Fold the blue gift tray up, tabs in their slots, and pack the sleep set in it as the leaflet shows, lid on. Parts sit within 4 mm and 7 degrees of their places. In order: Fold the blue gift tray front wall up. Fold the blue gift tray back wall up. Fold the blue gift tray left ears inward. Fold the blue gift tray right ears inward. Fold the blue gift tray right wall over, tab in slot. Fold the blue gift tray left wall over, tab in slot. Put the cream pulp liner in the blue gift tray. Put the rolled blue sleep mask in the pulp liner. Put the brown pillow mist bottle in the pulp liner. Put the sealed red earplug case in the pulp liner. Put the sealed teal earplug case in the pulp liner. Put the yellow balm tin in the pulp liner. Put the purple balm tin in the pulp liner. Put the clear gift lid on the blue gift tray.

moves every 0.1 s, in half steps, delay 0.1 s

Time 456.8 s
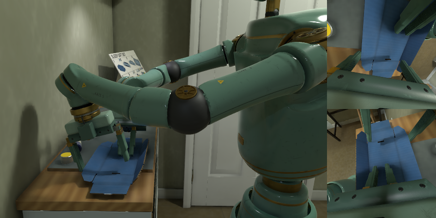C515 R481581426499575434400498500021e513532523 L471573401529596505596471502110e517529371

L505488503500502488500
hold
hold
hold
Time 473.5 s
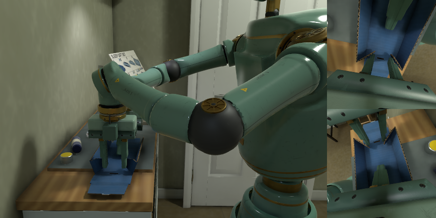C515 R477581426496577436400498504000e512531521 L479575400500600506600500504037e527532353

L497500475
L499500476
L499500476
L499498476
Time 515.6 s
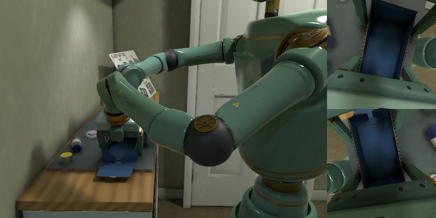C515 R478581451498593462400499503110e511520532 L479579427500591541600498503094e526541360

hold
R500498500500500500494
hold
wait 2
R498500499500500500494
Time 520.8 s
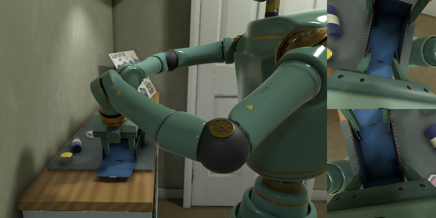C515 R478581451498592462400499503095e511520532 L479575418501588548600498502061e531540353

L500500500500500500500
hold
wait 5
L500500500500500500490
L501500498500500500490
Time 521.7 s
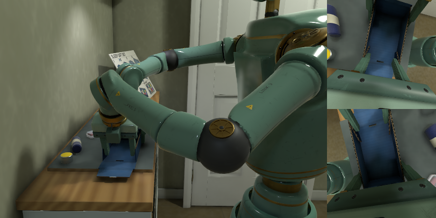C515 R478581451498592462400499503095e511520532 L479575418501588548600498502061e531540353

L500502493500500500490
L500502486500500500490
L499500478500500500474
L501496472500500500476
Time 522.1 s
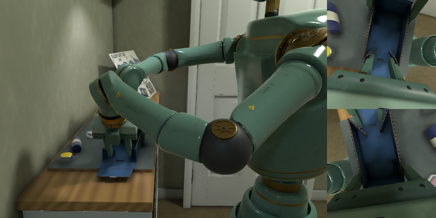C515 R478581451498592462400499503095e511520532 L479576416501588548600498502026e531540352

L500494467
L500492467
L501492477499496497500
L499494490499492497500
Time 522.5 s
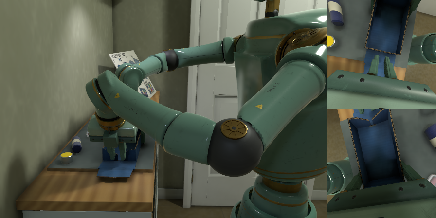C515 R478581451498592462400499503095e511520532 L479574409501588548600498503016e534539348

L499494494499492497500
L500494493500492496496
L502494494499490494500
L502492494499488494497
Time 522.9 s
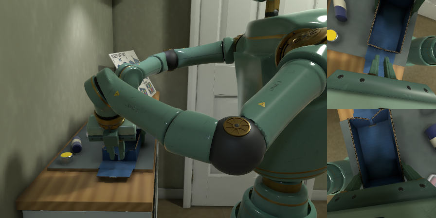C515 R478581451498592462400499503095e511520532 L479573408500588548599495509012e534538347

L500492493500488496500
L501494491502488494500
L503494492500488493500
L500494493499488494500
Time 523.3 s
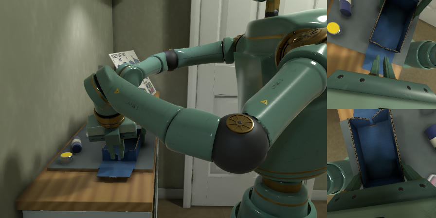C515 R478581451498592462400499503095e511520532 L480571406499588548598490519011e534536345

L500494493499486494500
R502508501 L503494492500486493497
R502504501 L503492492500486493506
R502500501 L503492492500484493500
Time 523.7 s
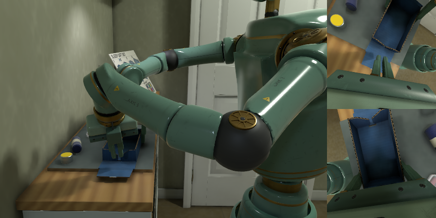C515 R478581451498592462400499503095e511520532 L480570405499588548595486529007e535535344

R502494501 L502494494501484491500
R502488501 L503496495501484491500
R502486501 L504496493500484493500
R502488501 L503496492500482493503
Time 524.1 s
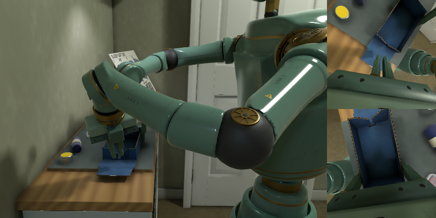C515 R478579452498593462400499503095e511520533 L480568404498588547589480541007e535533343

R502488501 L503496492500482493503
R501490503 L503498492501482491497
R501492503 L504498493499482490500
R499494502 L504500493499480490500
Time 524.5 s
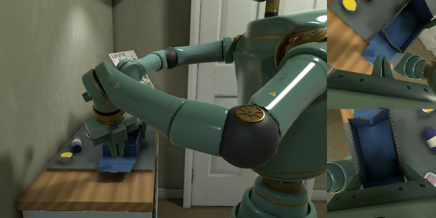C515 R478577452498593462400499503095e511518533 L481568403497588547582475551005e536532341

R498498503 L505500492499478490500
R500500504 L506500490499476490500
R501498506 L505500492500474488500
R501498506 L504500493500474488504
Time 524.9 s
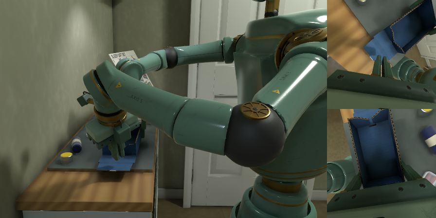C515 R478577453498593462400499503095e511518534 L482567401496589546568469566005e538530339

R501498506 L503500492500474488504
R503498507 L504500490501472487495
R503500507 L504502490500472486500
R501500506 L505500492499472487500
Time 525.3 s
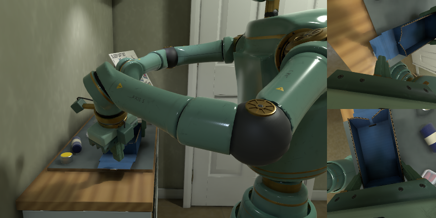C515 R478576454498593462400499503095e511518535 L482567400495589546552463577000e539529338

R501500506 L505500492500472488500
R501500506 L505500492500474488500
R501500506 L504502493500476488500
R501498506 L502502494500476488500
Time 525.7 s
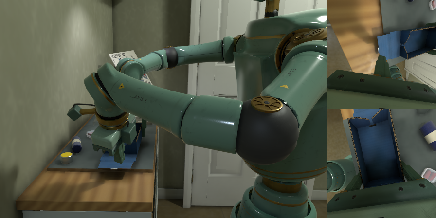C515 R478577455498593462400499503095e511518536 L482567399494590544528459587000e540528336

R501498506 L502502494500478488500
R500498504 L503502495499480490500
R500500504 L503504495500482493500
R500500504 L503504495500484493500
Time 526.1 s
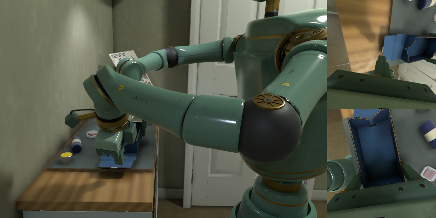C515 R478576456498593462400499503095e512518537 L482568398494590543510458590000e541527335

R501500506 L504502498500488493500
R501498506 L501502498500490496500
L501502498499492497500
R502498501 L501502498499494497500
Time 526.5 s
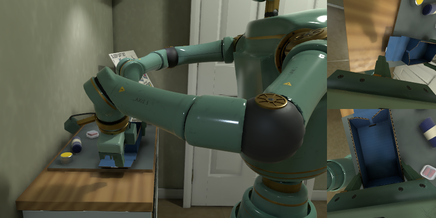C515 R478577457498593462400499503095e512518538 L482569398494590542499458591000e541526335

L503504499
L502506501
R502498501 L502510501
L501514503
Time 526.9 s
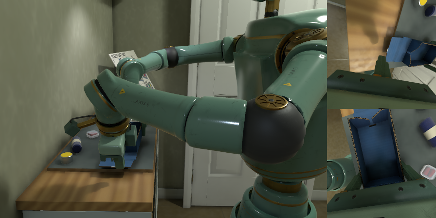C515 R478576457498593462400499503095e512518538 L482570398494591542497458591000e541527335

L501518506
L501520506
L501520506
L501518506
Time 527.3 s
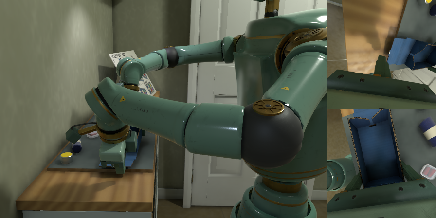C515 R478576458498593462400499503095e512518538 L482574399495591542497458591000e541529335

L501510503
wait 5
R502498501
L503498499
hold
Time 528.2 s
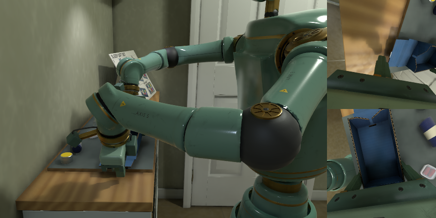C515 R478576458498593462400499503095e512518538 L482576399494591542497458591000e541530336

hold
hold
L499502509
L499504516
L500502514
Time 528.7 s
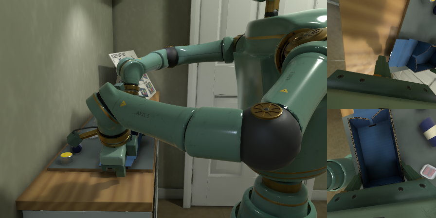C515 R478576458498593462400499503095e512518538 L482577400494591542497458591000e541530336

R502500501 L501500510
R502502501 L500498507
R502508501 L501498506
R502512501 L503496502
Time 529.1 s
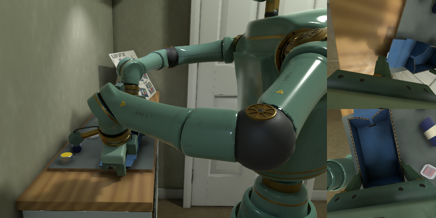C515 R478577458498593462400499503095e512518538 L482577402494591542497458591000e540531337

R502514501 L503496502
R502514501
R500514500 L501496503
R500512500 L501492503
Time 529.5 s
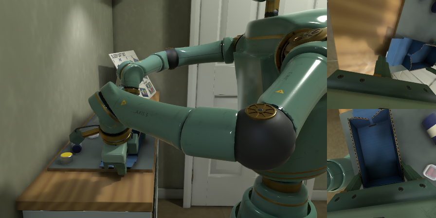C515 R478580458498592462400499503095e512520538 L482577403494591542497458591000e540530337

R500508500 L502490504
R500510500 L502490504
L501488506500500500514
L501488506500500500507
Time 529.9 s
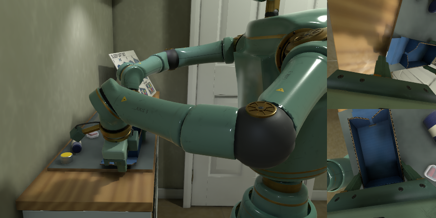C515 R478581458498592462400499503095e512520538 L483575403494591542497458591000e540530337

L500490504500500500509
L501490503
L501486503501500498516
L501484506
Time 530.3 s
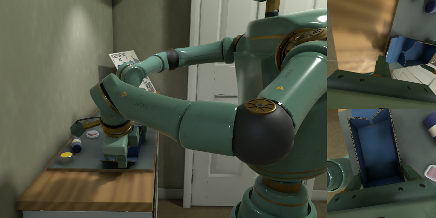C515 R478581458498592462400499503095e512520538 L483572404494591542497458591000e539529337

L499486509500500500508
L498486511
L500486512500500500505
L499486513
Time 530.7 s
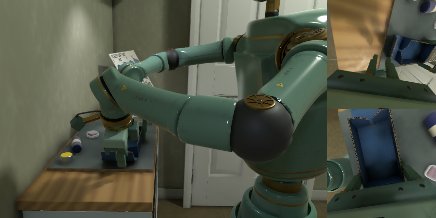C515 R478581458498592462400499503095e512520538 L483569405494591542497458591023e538527337

L500488514
L500490519
L499492523
L500492526497500501500
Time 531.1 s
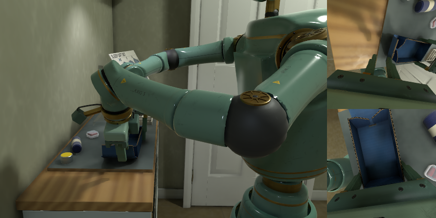C515 R478581458498592462400499503095e512520538 L483567407494591542496458591028e537526338

L502490527493500500505
L502490527491500499500
L499492528491500499500
L499496528490500501497
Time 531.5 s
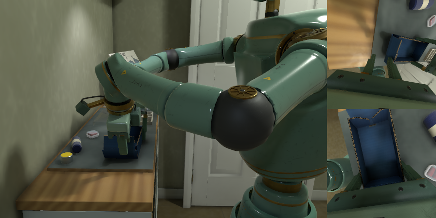C515 R478581458498593462400499503095e512520538 L483564414494592538496462592033e533525342

L500498526490500501500
L501498517
L500500504
hold
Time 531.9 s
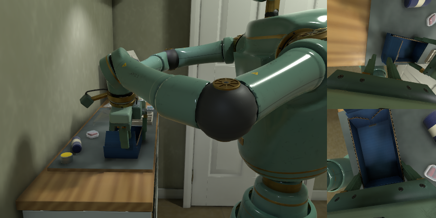C515 R478581458498593462400499503095e512520538 L483563419494594532496468595030e529523346

hold
hold
hold
L499500509496500500500
L499500516493500500500
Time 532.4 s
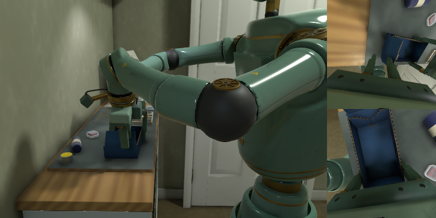C515 R478581458498593462400499503095e512520538 L483563419494594532497467594030e529523346

L499502521491500499500
L499506521490500501500
L500512519488500500500
L501514517488500500500
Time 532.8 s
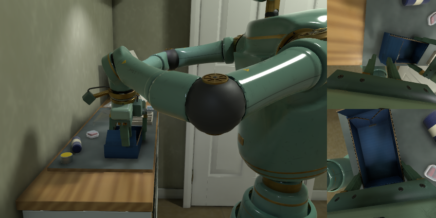C515 R478581458498593462400499503095e512520538 L483564423494596526496474596030e525522350

L502516515490500501500
L501516513490502501503
L501518510491502499503
L500518507491500499495
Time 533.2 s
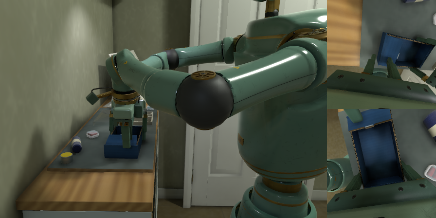C515 R478581458498593462400499503095e512520538 L483567427493598517497482598032e522521355

L500520504491500499500e494512517
L499522502491500499500
L500520500491500499500
L502516501490500501495
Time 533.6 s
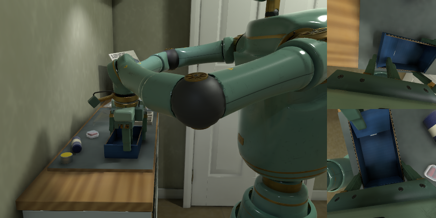C515 R478581458498593462400499503095e512520538 L483571428494599511497489599027e520523358

L501516498490500501500
L500512493491500499495
L498510492491500499500
L497508493490500501495
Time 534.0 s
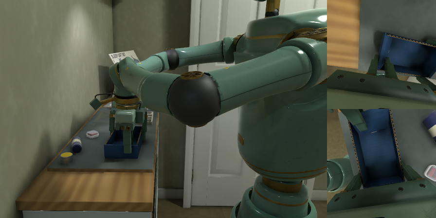C515 R478581458498592462400499503095e512520538 L483574428494600504497496600018e519522361

L496508491
L497508489
hold
L497506489497500501505
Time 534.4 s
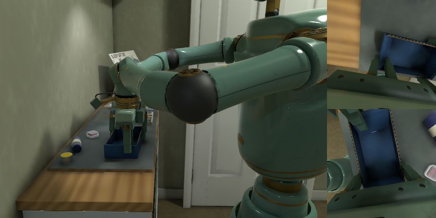C515 R478581458498592462400499503095e512520538 L483574428494600501497498600017e518522362

hold
hold
hold
L497504489494500501505
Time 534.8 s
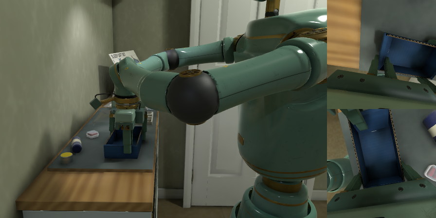C515 R478581458498592462400499503095e512520538 L483574428494600502497498600017e518522361

L497502489493500500500
L497500489
L497498489
hold
L499498490
